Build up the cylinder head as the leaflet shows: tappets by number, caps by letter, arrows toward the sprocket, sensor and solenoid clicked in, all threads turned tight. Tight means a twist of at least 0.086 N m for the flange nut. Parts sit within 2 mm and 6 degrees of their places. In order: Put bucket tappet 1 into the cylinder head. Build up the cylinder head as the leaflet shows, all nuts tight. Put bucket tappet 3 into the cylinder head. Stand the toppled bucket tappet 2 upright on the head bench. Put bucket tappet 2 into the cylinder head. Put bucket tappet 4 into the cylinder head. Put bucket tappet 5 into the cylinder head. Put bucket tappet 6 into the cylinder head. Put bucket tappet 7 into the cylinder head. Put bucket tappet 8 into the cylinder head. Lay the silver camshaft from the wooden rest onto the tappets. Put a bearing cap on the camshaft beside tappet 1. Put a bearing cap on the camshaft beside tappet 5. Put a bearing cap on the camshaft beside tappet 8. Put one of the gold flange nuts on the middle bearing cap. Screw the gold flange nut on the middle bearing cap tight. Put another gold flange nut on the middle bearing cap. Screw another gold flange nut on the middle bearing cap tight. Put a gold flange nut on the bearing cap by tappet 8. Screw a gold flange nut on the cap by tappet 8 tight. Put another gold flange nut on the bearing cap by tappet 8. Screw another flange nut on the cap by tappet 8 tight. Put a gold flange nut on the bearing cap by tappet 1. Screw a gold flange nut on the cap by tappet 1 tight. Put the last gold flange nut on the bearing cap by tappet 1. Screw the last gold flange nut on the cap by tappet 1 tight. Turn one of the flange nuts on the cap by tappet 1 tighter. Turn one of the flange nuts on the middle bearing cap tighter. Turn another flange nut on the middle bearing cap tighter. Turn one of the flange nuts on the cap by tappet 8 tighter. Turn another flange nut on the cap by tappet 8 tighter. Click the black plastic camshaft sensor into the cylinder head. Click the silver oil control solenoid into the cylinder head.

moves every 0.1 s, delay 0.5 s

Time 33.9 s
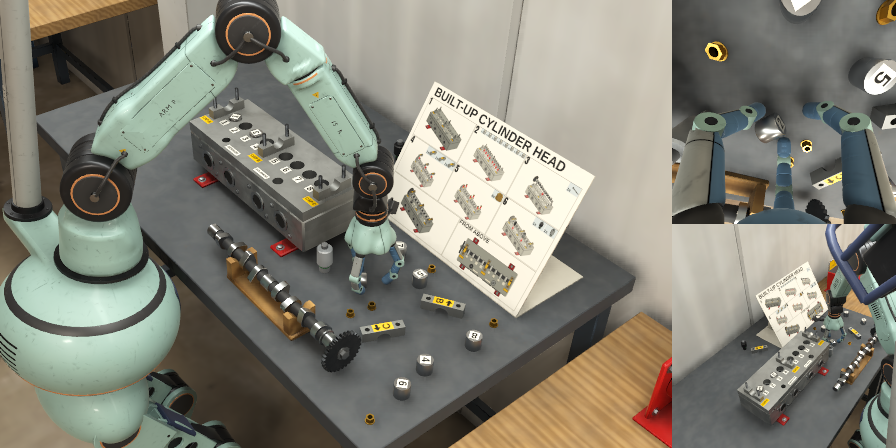C538 R520788572500600500551500414049t500467647i529516647m472516647e469654572

Rt500504501i497498501m503498501
Rt500503501i497498501m502499501
Rt500499500i496498500m504498500
Rt500502499i498499499m502499499
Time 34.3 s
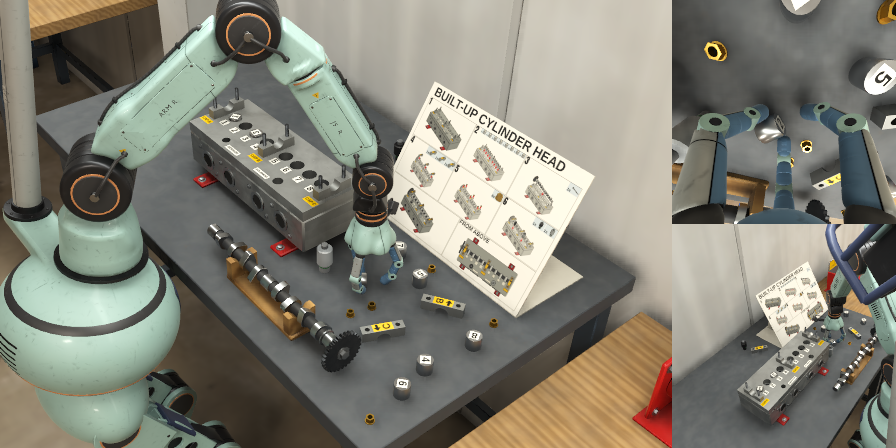C538 R520788572500600500551500414041t500472646i525514646m475514646e469654572

Rt500506498i495497498m505496498
Rt500509497i493496496m507495496
hold
Rm507493497
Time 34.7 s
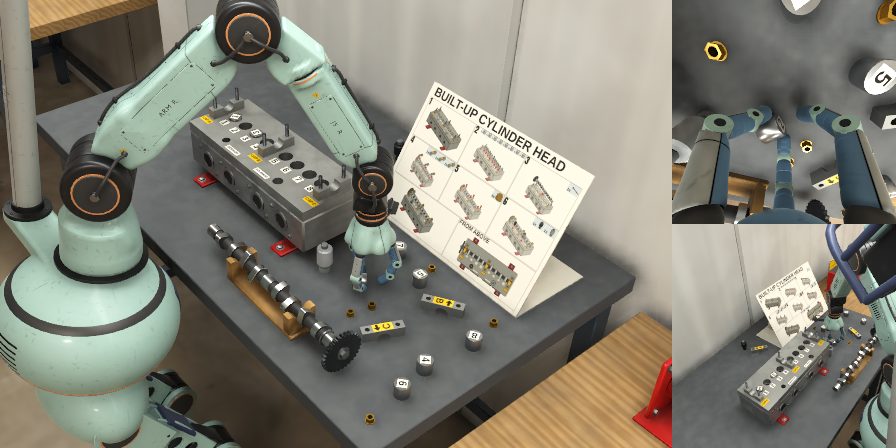C538 R520788572500600500551500414033t500475647i520512647m478513647e469654572

hold
Ri499499500
Rm505492497
R500498500
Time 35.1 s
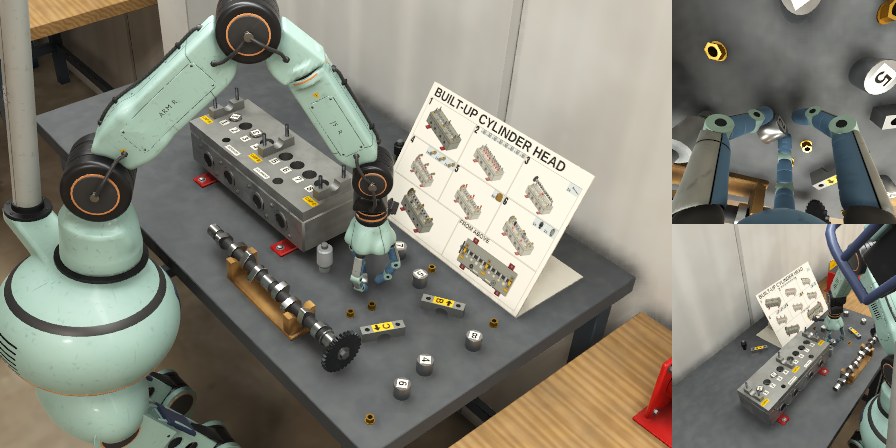C538 R520788572500600500551500414025t500477646i514508644m481514646e469654572

R500492501
R500487500
R499486500500498498500
R499489500500495497500m505491497
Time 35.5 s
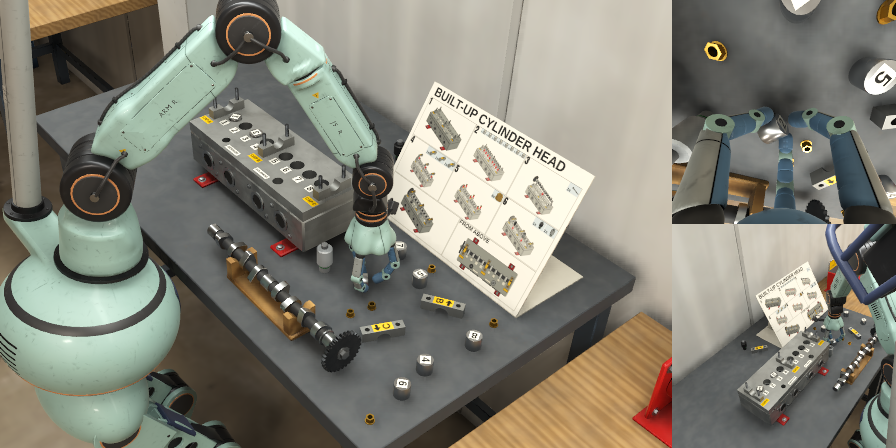C538 R520788572500600500551500414024t500477646i512507643m481514646e469654572

R498493500500490496500
R498497500500487494500
R499498500501485492500
R499499500502485492500
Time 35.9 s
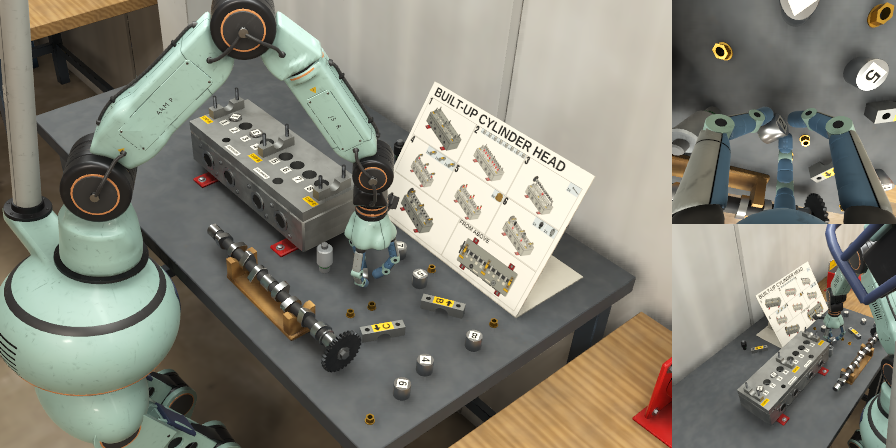C538 R520783572501600500552500415024t500477646i512507643m481513646e466651572

R498499499502486493500
R498500499502486493500
R499500500503485493500
R499499499503485493500
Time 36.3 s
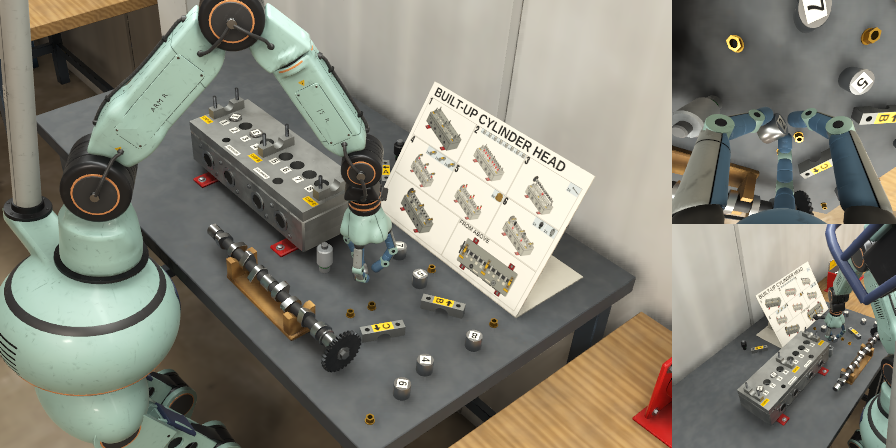C538 R520781572510599502567495426024t500477646i512507643m480513646e463648572

R499499499503485493500
R498500499504484493500
R499500499505485493500
R499500499505485494500
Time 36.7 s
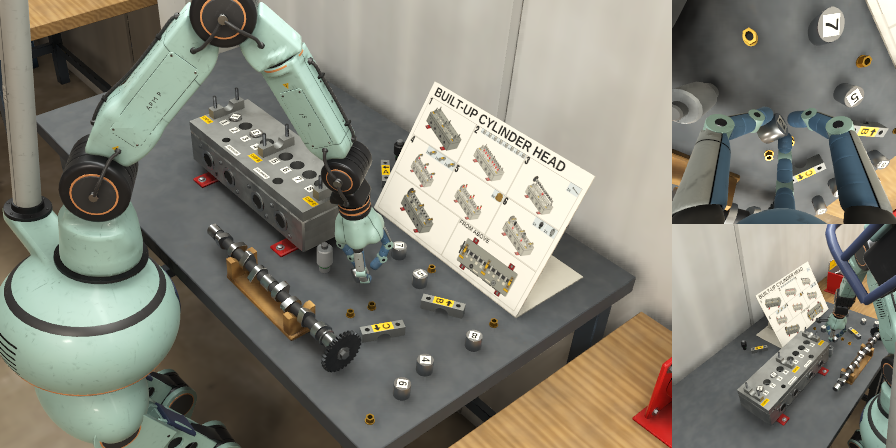C538 R520781572520597510582489444024t500477646i512507643m480513646e461646570

R500500499505484494500m505491497
R500500499505484494500
R500499499506485494500
R499500499506485495500
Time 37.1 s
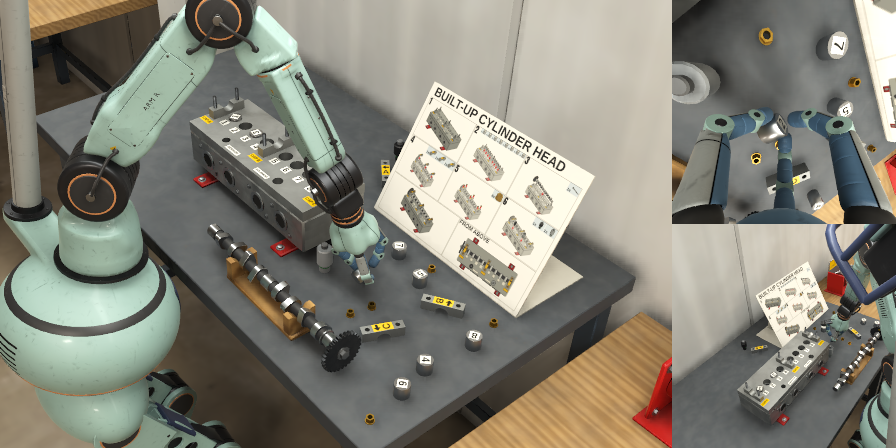C538 R519781572526594520590484460024t500477646i512507643m480513646e460646567

R499500499506485496500
R500500499507485496500
R500501498507485496500
R500501499507485497500
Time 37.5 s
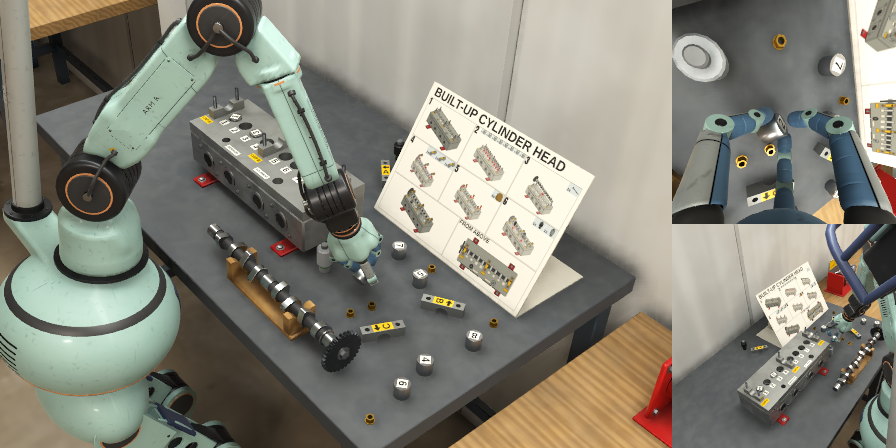C538 R519780572528589536596477483024t500477646i512507643m480512646e462647562

R500500500507485497500
R500500499507485497500
R500500499507486498500
R500501499508485499500
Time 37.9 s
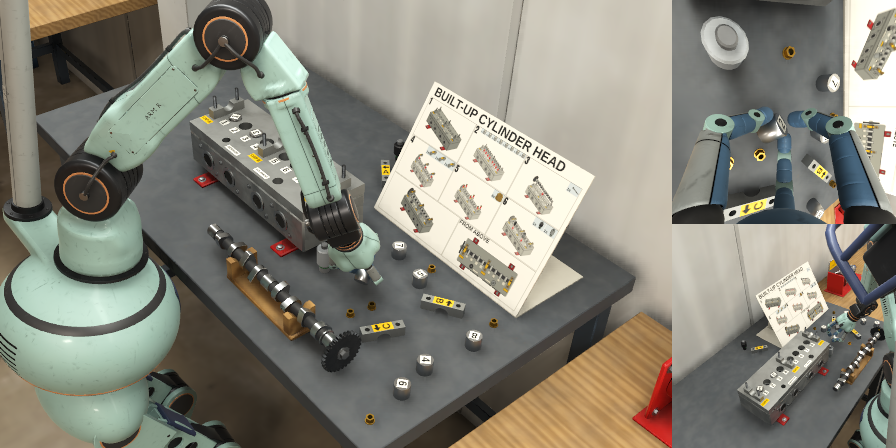C538 R519780572524584549596473500024t500477646i512507643m480512647e466651557

R500501500508485499500
R501501499508485499500
R501500499508485499500
R501500500508485500500
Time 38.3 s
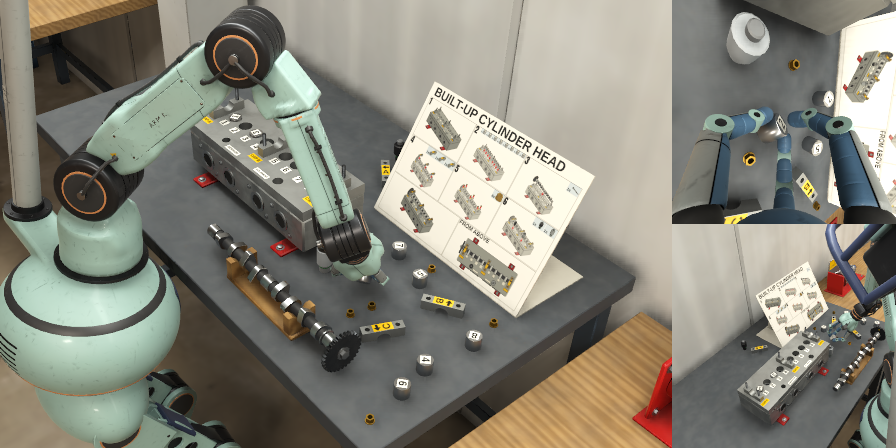C538 R519780572515577562593468518024t500477646i512507643m480512647e471656552

R500501500508486501500
R500501500508485501500
R501501500508485501500
R501501500507485502500
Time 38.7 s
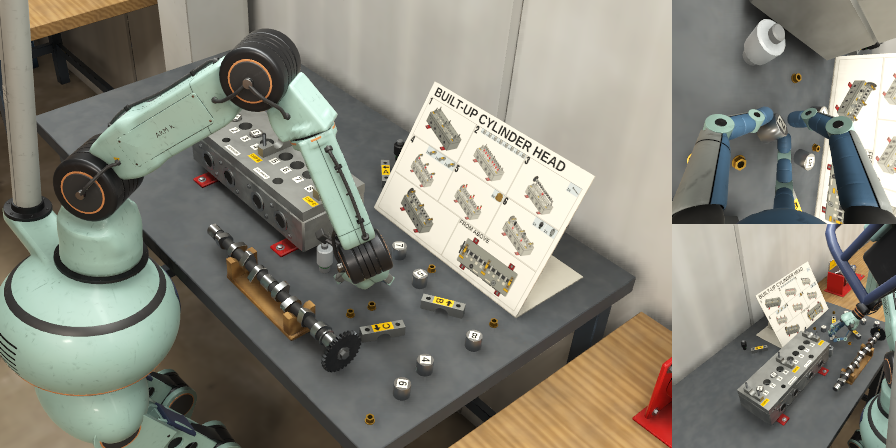C538 R518780572500568573586463535024t500477646i512507643m480512647e477663547

R500501500507485502500
R500502500507485503500
R500503500507487503500
R499503501506489503500
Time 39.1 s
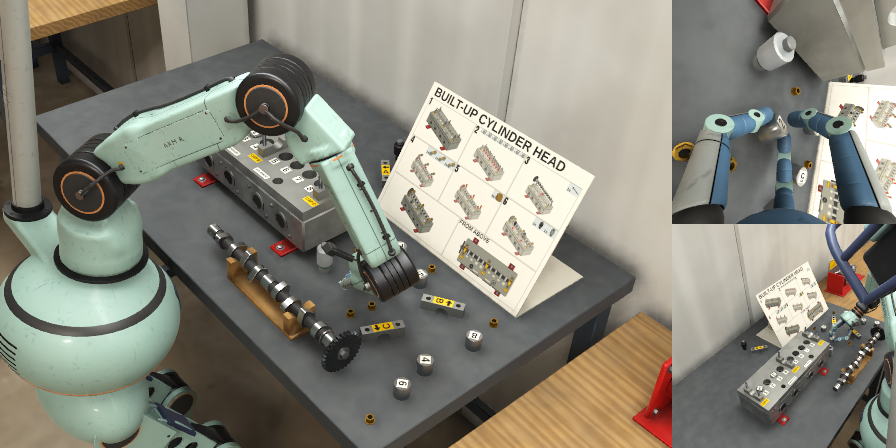C538 R518780572481559578577459549024t500477646i512507643m479512647e483673545

R499502501503493502500
hold
hold
R500503500
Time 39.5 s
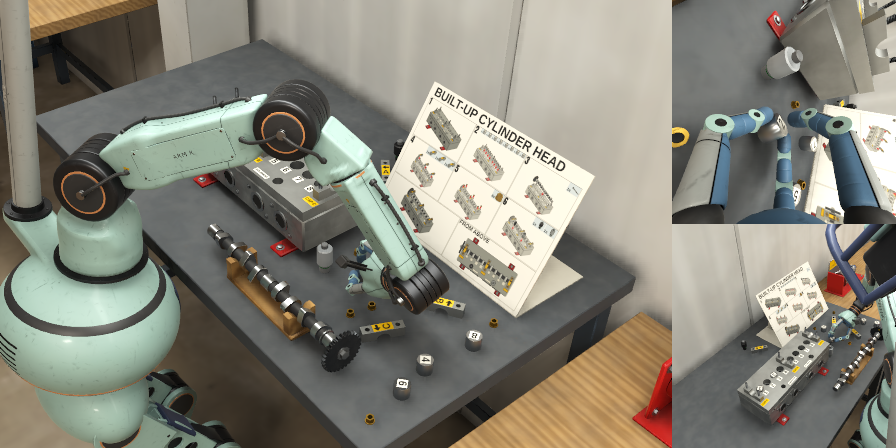C538 R518781572462550578567457561024t500477646i512507643m479512647e488684544

R501506500
R501506500
R500504500
hold
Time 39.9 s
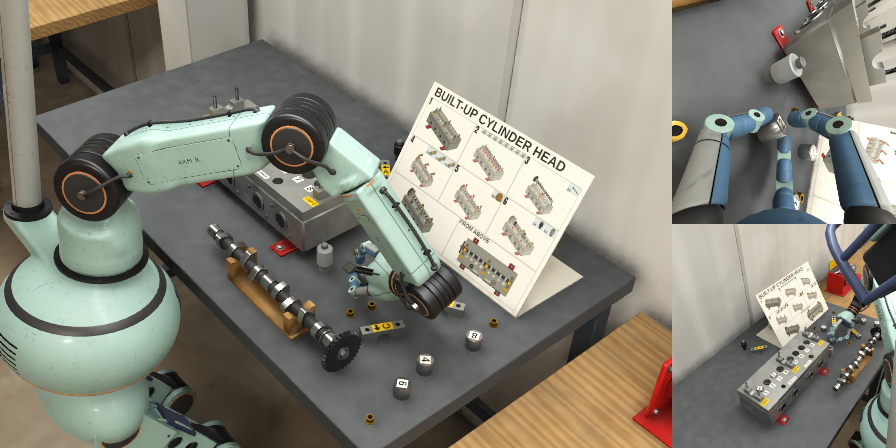C538 R517781572456547576564456564024t500477646i512507643m479512647e490687545

hold
R500500500
hold
Rt500504499m505494497
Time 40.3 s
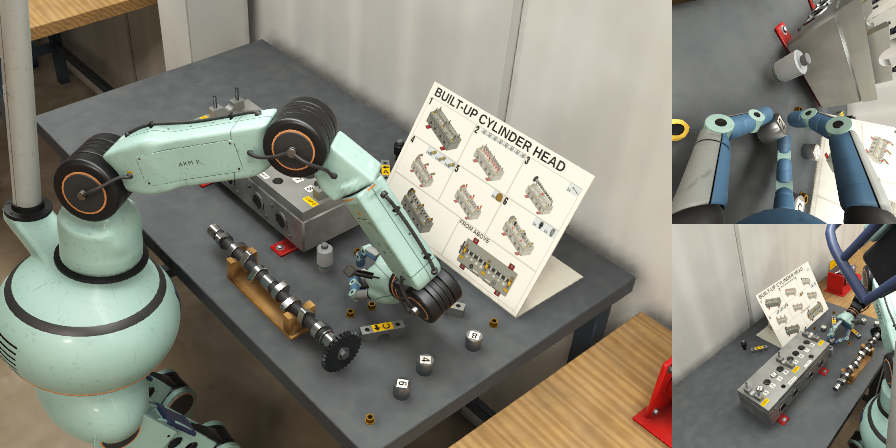C538 R517783572456547577564456563024t500477646i512507643m479512647e490689544

Rt500501500m502498499
Rt500499500i501501500m499501500
Rt500497499i503502500m497502500
Rt500495499i505503500m495502500
Rt500491500i512507502m492504500
Rt500493501i512507503m494503500
Rt500496501i511506503m497502500
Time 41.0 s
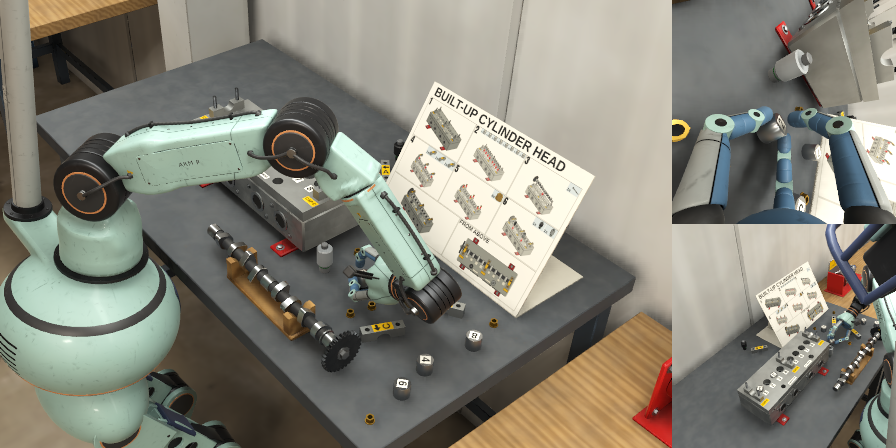C538 R517783572456547577564456563025t500476647i512507643m479513647e490689544

hold
Ri504502501
R500499500
R500493500
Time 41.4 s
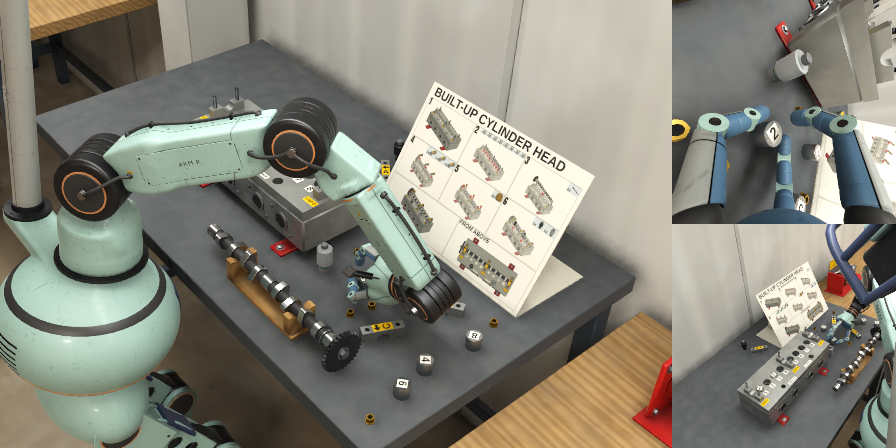C538 R517783572456547577564456563040t500469646i519511644m473516647e490689544

R500487500
R500483500
R500481500
R500482500
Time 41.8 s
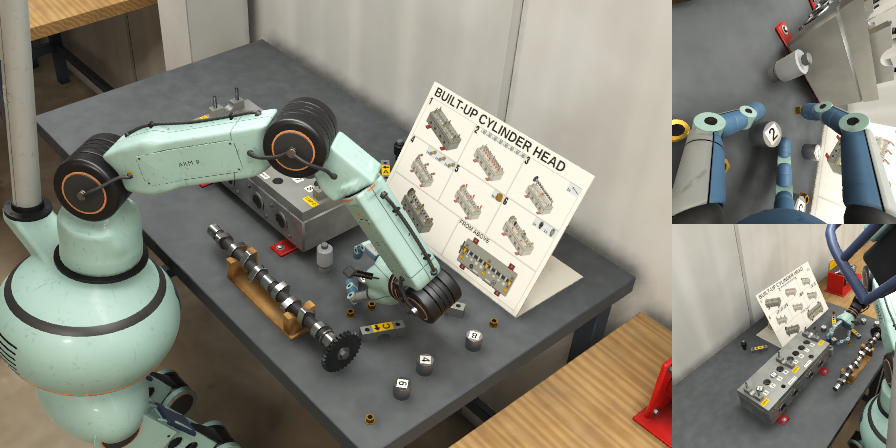C538 R517783572456547577564456563049t500467647i527516646m472517647e490689544

R500485500
R500492500
hold
R500500500
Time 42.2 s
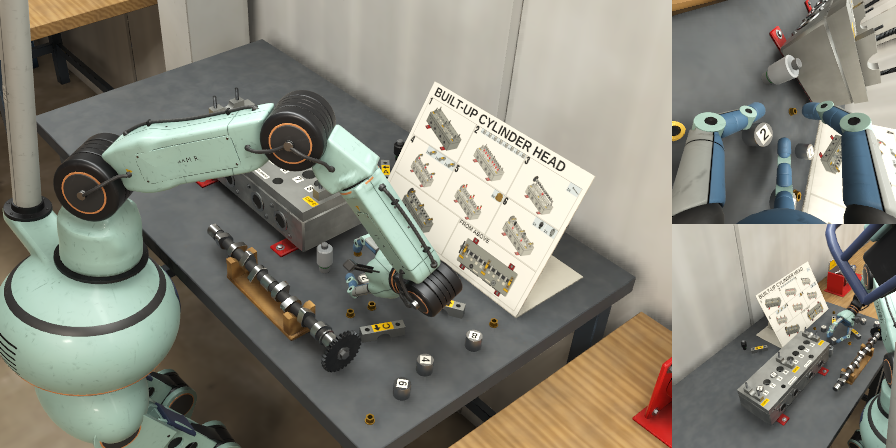C538 R517777572456547577564456563049t500467647i528516646m472517647e488683545

hold
R500499500500500499500t500502500i499500500m501499500
R500494500498500498500t500505499i495497499m505497499
R500490499494499496500t500501500i500501500m500499500
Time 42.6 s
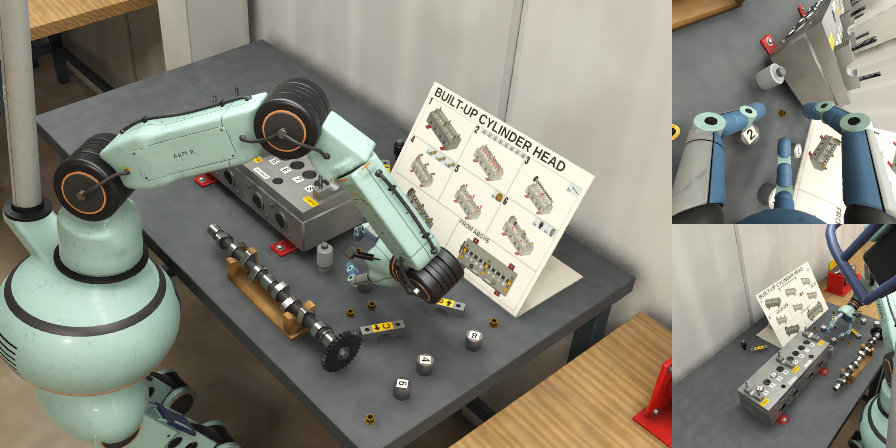C538 R517772572456547577564456563049t500467647i528516646m472517647e487681545

R500495500483497490500i500500501m501499500
R501501500473496484500t500499500
R501503501469495481500
R500505501469495481500
R500506500469495480500
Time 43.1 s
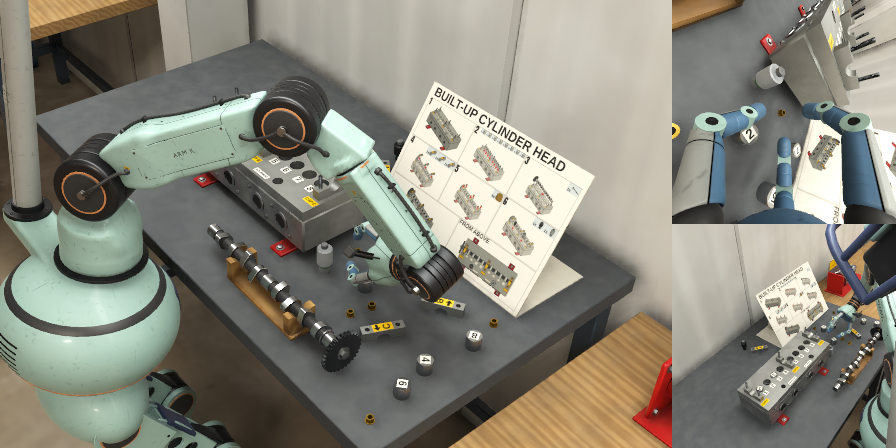C538 R517771572457550575563456565044t500470647i526515646m474515646e485677547

R500507500469495479500i500500499
R500509500474496481500
R500510500480497485500
R501507500488498492500
